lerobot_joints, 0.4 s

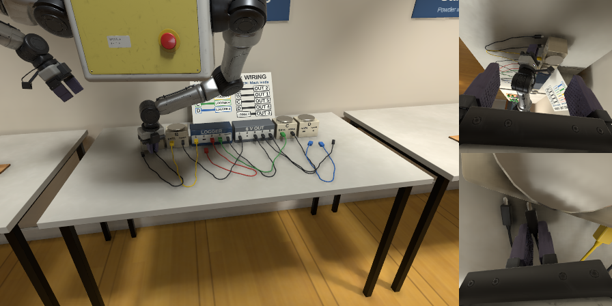R joints 51 -4 -113 91 39 -72 73, 275 144 775, 15 12 -98, 61 -79 0, 12. L joints 39 111 -76 140 105 -38 -66, 223 384 1029, 8 -46 -88, 99 17 0, 94. Torso joints 430. Base. Camera -706 -210 1270, 88 3 -47, 2 -100 -2
{"right_j1.pos": 51.4, "right_j2.pos": -4.1, "right_j3.pos": -112.7, "right_j4.pos": 90.5, "right_j5.pos": 38.9, "right_j6.pos": -71.7, "right_j7.pos": 73.2, "right_grip.pos": 12, "left_j1.pos": 38.8, "left_j2.pos": 111.0, "left_j3.pos": -76.0, "left_j4.pos": 139.5, "left_j5.pos": 104.6, "left_j6.pos": -38.4, "left_j7.pos": -66.2, "left_grip.pos": 100, "t1.pos": 430.2, "forward.pos": 0.0, "left.pos": 0.0, "turn_left.pos": 0.0}

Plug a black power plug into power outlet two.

{"right_j1.pos": 54.7, "right_j2.pos": -1.2, "right_j3.pos": -110.7, "right_j4.pos": 102.1, "right_j5.pos": 40.2, "right_j6.pos": -79.5, "right_j7.pos": 80.4, "right_grip.pos": 0, "left_j1.pos": 38.8, "left_j2.pos": 110.9, "left_j3.pos": -76.0, "left_j4.pos": 139.6, "left_j5.pos": 104.5, "left_j6.pos": -38.4, "left_j7.pos": -66.1, "left_grip.pos": 100, "t1.pos": 430.4, "forward.pos": 0.0, "left.pos": 0.0, "turn_left.pos": 0.0}
